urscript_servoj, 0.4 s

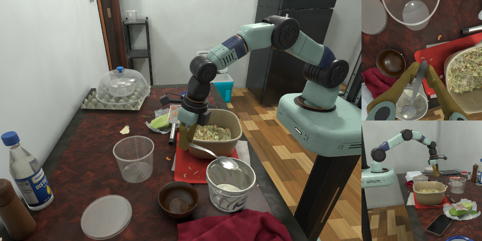R joints -11 51 68 -7 52 -127, 472 61 892, 18 -6 -98, -61 -79 -6, 13. Torso joints 708. Camera 534 583 1281, -8 -85 -51, -100 10 -1
servoj([-0.1960, 0.8867, 1.1833, -0.1164, 0.9107, -2.2178])
rq_move(221)
set_torso([0.708])

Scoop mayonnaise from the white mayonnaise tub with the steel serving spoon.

servoj([-0.0538, 0.7672, 1.3607, -0.1728, 0.8746, -2.0252])
rq_move(255)
